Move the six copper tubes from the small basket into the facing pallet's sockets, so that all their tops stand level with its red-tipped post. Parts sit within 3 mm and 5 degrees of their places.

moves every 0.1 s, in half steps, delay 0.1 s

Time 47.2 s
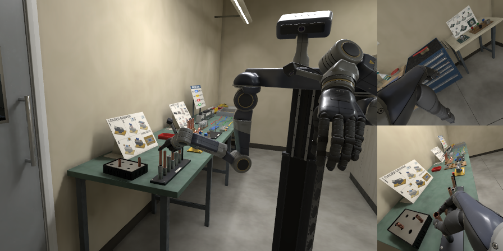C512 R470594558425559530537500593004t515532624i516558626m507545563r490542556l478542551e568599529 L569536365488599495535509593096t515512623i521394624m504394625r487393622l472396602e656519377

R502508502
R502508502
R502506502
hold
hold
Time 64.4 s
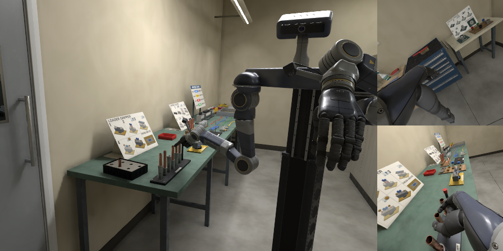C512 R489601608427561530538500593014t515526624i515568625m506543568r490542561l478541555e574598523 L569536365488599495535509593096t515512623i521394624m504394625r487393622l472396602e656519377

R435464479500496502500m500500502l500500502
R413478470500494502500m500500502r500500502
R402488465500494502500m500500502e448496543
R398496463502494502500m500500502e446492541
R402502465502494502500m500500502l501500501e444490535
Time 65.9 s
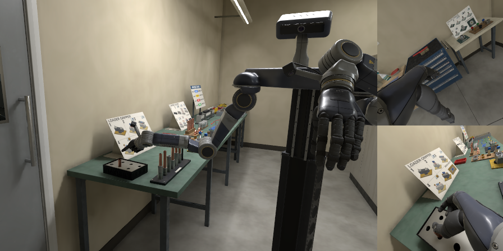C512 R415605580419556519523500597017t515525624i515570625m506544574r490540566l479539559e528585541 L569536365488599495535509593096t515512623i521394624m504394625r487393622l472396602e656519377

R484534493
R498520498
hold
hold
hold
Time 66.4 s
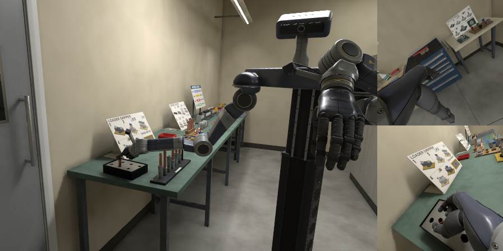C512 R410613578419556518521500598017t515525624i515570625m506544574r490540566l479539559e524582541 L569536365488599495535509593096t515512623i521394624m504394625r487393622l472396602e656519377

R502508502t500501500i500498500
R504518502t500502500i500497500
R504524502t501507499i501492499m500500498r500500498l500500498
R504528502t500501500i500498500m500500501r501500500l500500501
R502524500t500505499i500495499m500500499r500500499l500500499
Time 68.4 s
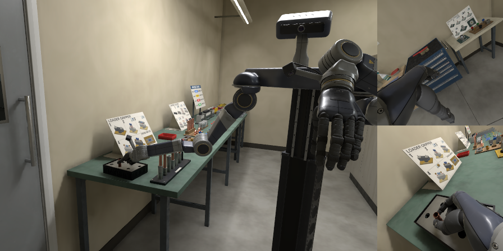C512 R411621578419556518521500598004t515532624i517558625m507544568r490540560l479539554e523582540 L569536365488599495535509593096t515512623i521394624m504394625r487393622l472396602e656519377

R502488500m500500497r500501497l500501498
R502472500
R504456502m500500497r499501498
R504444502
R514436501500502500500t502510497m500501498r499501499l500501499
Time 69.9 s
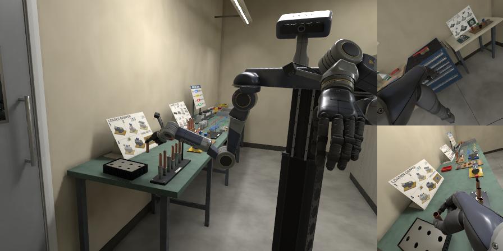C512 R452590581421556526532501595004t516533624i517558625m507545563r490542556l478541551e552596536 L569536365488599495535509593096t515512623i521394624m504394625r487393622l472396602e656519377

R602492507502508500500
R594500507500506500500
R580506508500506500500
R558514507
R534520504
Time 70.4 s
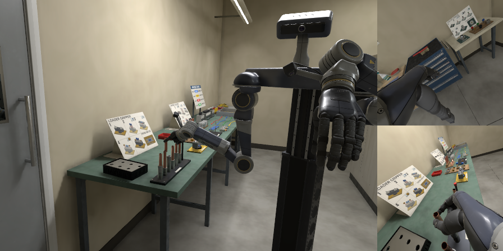C512 R477590583423556531537500593004t516533624i517558625m507545563r490542556l478541551e572598527 L569536365488599495535509593096t515512623i521394624m504394625r487393622l472396602e656519377

R514518503
R504510502
R502502502
hold
hold
hold
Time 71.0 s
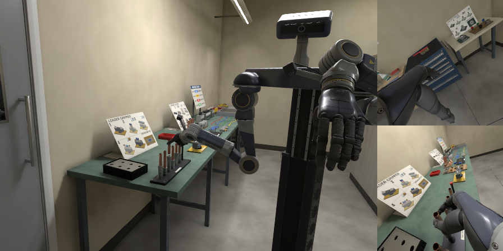C512 R480593583423556531538500593004t516533624i517558625m507545563r490542556l478541551e577598524 L569536365488599495535509593096t515512623i521394624m504394625r487393622l472396602e656519377

hold
R500502502
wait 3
R500502500
R500504498
R500506498
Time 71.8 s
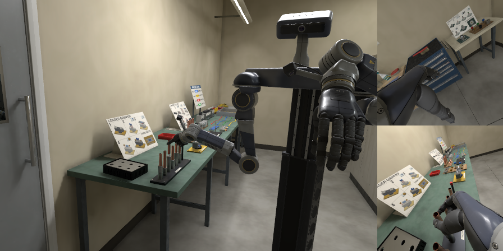C512 R479593583423556531538500593004t516533624i517558625m507545563r490542556l478541551e577598524 L569536365488599495535509593096t515512623i521394624m504394625r487393622l472396602e656519377

R502508500
R502508502
R502510502
R500510502
R500508502
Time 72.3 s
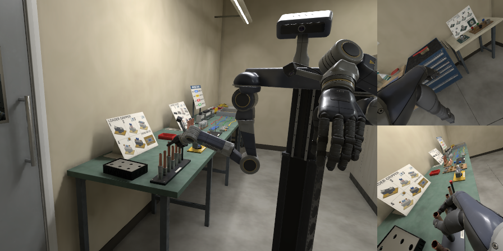C512 R479595583423556531538500593004t516533624i517558625m507545563r490542556l478541551e579598523 L569536365488599495535509593096t515512623i521394624m504394625r487393622l472396602e656519377

R502504502
R502502502
hold
hold
R502506502
R502512502
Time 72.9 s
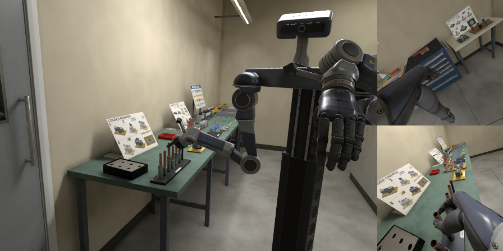C512 R479597583423556531538500593004t516533624i517558625m507545563r490542556l478541551e579598523 L569536365488599495535509593096t515512623i521394624m504394625r487393622l472396602e656519377

R502520504
R502526504
R502528502
R502524500t502507498i500493498r500501500l500501500
R502516502t501502499i500498499l500501500
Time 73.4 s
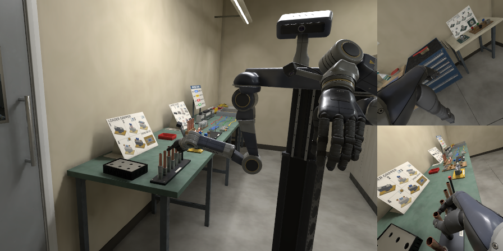C512 R479602583423556531538500593004t516533624i517558625m507545563r490542556l478541551e581597522 L569536365488599495535509593096t515512623i521394624m504394625r487393622l472396602e656519377

R500506502t500499500i500501500r500499500l500499500
Rt500498500i501502500r500499500l500499500
Rt500497500i500503500
Rt500496500i500504500
Rt499496500i499505500m500498503r500499502l500500503
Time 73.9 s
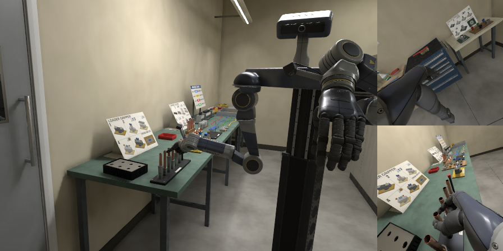C512 R479605583423556531538500593008t516530624i517561626m507545563r490542556l478541551e581597522 L569536365488599495535509593096t515512623i521394624m504394625r487393622l472396602e656519377

Rt499498500i499504500m500499504r500499506l501499503
R502494502t499497500i499506500m500499509r500499505l501498506
R502484502i499504500l501499505
R502468502r500500502
R502450502m499500502r500500502
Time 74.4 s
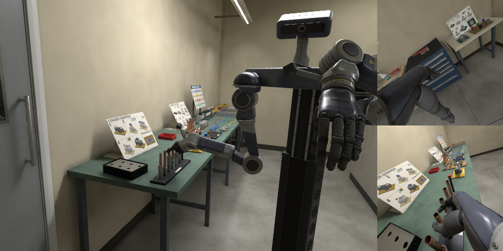C512 R479603583423556531538500593015t515526624i515569626m507543571r490540561l478539557e581597522 L569536365488599495535509593096t515512623i521394624m504394625r487393622l472396602e656519377

R504438500t500493500i500507500m499500502r500500502l500500502
R512432497t500484500i500515500r500500502
R522432493r500500502l501500501
R531436490r500500502
R531446490
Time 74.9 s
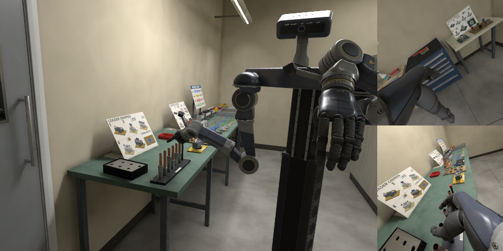C512 R482586582423556531538500593035t515513624i515581626m506543574r490540564l478539559e577598524 L569536365488599495535509593096t515512623i521394624m504394625r487393622l472396602e656519377

R526460491t500499500
R518476495
hold
hold
hold
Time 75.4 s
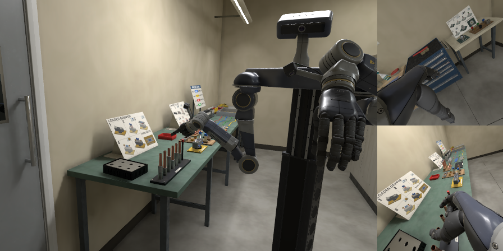C512 R488577579423556531538500593040t515509624i515584626m506543574r490540566l479539559e577598525 L569536365488599495535509593096t515512623i521394624m504394625r487393622l472396602e656519377

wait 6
R502498502
hold
hold
hold
hold
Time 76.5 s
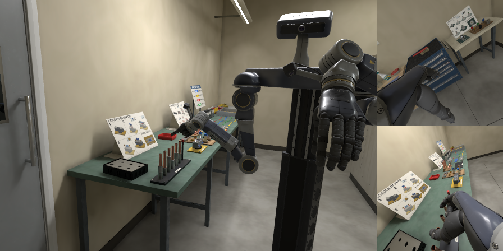C512 R488577579423556531538500593040t515509624i515584626m506543574r490540566l479539559e577598525 L569536365488599495535509593096t515512623i521394624m504394625r487393622l472396602e656519377

hold
hold
hold
hold
hold
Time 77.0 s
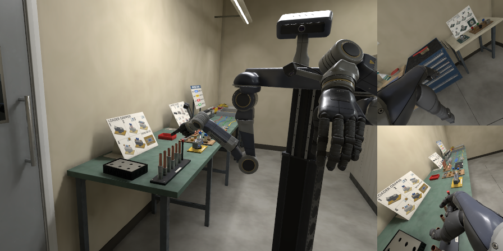C512 R488577579423556531538500593040t515509624i515584626m506543574r490540566l479539559e577598525 L569536365488599495535509593096t515512623i521394624m504394625r487393622l472396602e656519377

done
